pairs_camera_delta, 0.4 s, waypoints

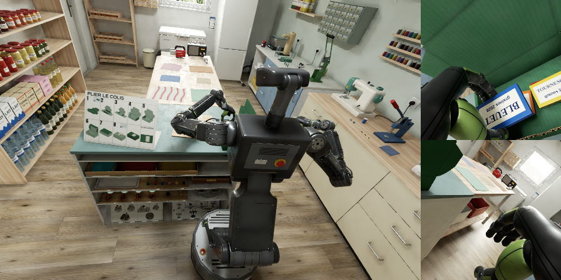R 539 -78 1293, -34 45 82, -44 -85 28, 47, tips 15 16 125, 21 77 125, 4 78 125, -12 78 121, -28 80 109. L 114 -126 1323, -14 76 63, -95 7 -30, 47, tips 15 -13 124, 24 -75 125, 6 -76 126, -10 -43 56, -22 -42 51. Base. Camera 1701, 12 -77 -63

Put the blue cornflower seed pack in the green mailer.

R: position x=+0 y=+0 z=+0 grip=+1 thumb thumb_x=+0 thumb_y=+0 thumb_z=-1 middle middle_x=+0 middle_y=-1 middle_z=+0 ring ring_x=+0 ring_y=+0 ring_z=+0 little little_x=+0 little_y=+0 little_z=+0 | L: position x=+25 y=+34 z=+28 rotation rx=+2.1 ry=+5.7 rz=+5.4 grip=-14 thumb thumb_x=+0 thumb_y=-11 thumb_z=-1 index index_x=-1 index_y=+5 index_z=+0 middle middle_x=+0 middle_y=+5 middle_z=-1 ring ring_x=+0 ring_y=+0 ring_z=+0 little little_x=+1 little_y=+1 little_z=+0 | base forward=+0 left=+0 turn_left=+0.0
